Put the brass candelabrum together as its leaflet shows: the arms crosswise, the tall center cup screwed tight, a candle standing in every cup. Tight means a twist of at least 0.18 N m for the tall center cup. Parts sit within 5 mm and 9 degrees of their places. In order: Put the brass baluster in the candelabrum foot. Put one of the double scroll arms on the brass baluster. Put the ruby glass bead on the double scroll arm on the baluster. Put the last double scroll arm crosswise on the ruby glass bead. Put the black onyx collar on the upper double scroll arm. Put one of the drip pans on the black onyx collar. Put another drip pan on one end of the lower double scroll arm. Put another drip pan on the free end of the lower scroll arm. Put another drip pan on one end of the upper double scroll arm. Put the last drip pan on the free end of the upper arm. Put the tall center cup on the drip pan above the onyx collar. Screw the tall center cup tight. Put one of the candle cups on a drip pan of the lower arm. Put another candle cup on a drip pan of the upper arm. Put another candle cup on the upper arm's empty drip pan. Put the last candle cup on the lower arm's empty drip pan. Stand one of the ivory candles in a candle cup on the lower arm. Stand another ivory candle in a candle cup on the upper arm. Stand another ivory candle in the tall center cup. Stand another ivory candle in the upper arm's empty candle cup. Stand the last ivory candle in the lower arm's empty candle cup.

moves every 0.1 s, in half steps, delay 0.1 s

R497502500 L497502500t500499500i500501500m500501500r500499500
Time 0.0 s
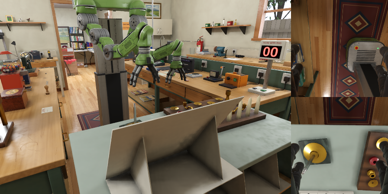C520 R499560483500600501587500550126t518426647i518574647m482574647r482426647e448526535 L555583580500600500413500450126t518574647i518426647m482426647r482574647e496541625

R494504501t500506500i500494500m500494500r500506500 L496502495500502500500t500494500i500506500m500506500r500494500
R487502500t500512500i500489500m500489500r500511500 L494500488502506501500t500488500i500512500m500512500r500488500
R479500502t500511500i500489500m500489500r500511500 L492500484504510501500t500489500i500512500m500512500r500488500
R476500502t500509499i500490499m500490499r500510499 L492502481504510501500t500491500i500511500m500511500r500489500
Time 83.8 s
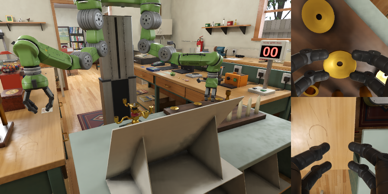C520 R387573428500600501589500546029t518477647i518522647m482522647r482478647e410533497 L597599511500600500543500590032t518525630i518477629m482477630r482524630e534532556

L410468448500498500500
L411468446
L413468447501498503500
L411468449
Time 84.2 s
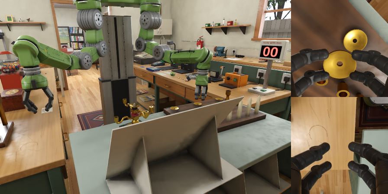C520 R386573428500600501589500546029t518477647i518522647m482522647r482478647e410533497 L579592500502600500542499591032t518524630i518477629m482477630r482524630e525529556

L410470448501498503500
L406472445
L407472445499498502500
L408474446
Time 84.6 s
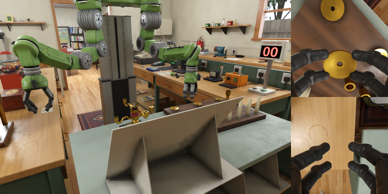C520 R386573428500600501589500546029t518477647i518522647m482522647r482478647e410533497 L560585488501600500540499592032t518524630i518477629m482477630r482524630e520525555

L408476446499498502500
L409476445
L408480446501498503500
L407482448
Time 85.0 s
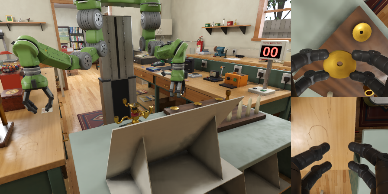C520 R386573428500600501589500546029t518477647i518522647m482522647r482478647e410533497 L540580477502600500539499592032t518524630i518477629m482477630r482524630e516523550

L405484447499498502500
L407486445
L406490443499498502500
L408492444
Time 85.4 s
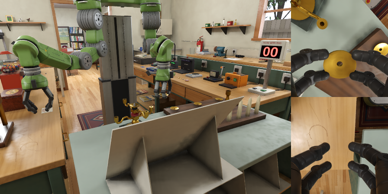C520 R386573427500600501589500546029t518477647i518522647m482522647r482478647e410533497 L520576465501600501538499593032t518524630i518477629m482477630r482524630e512519541

L408494444499498502500
L408496444
L408496444497498501500
L407498445
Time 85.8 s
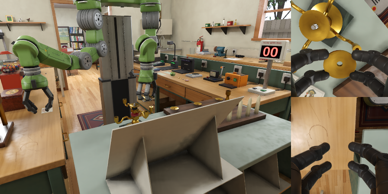C520 R386573427500600501589500546029t518477647i518522647m482522647r482478647e410533497 L499575452501600501536498593031t518524630i518477629m482477630r482524630e505515528

L408496444496498502500
L410496440
L415504447
L427516457497498501500
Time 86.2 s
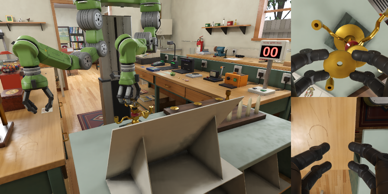C520 R386573427500600501589500546029t518477647i518522647m482522647r482478647e410533497 L479574440501600501535499594031t518524630i518477629m482477630r482524630e496509514

L455530477
L482538490
L500528500
hold
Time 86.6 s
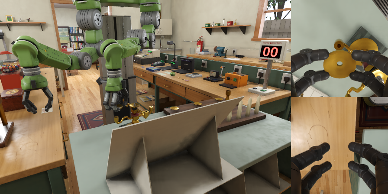C520 R386573427500600501589500546029t518477647i518522647m482522647r482478647e411533497 L468579433501600501534499594031t518524630i518477629m482477630r482524630e489507507

L503502502499500502500
hold
Li500510497r500488494
L501502503
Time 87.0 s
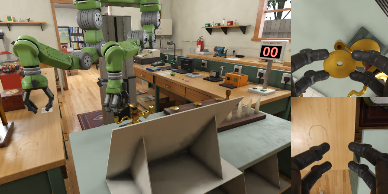C520 R386573428500600501589500546029t518477647i518522647m482522647r482478647e410533497 L469580433501600500534499594031t518524630i518477629m482477630r482524630e489508506

L494510505
L488518506e493510500
L487522508
L488522506
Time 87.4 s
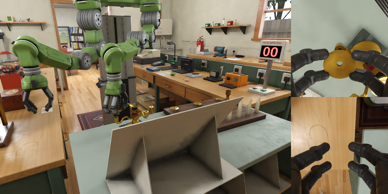C520 R386573427500600501589500546029t518477647i518522647m482522647r482478647e410534497 L467582433501600500534500594032t518524629i518477630m482477630r482524629e489509507

L492526504
L497530505
L499524504
L501514503t500497499i500508497m500508497r500491496
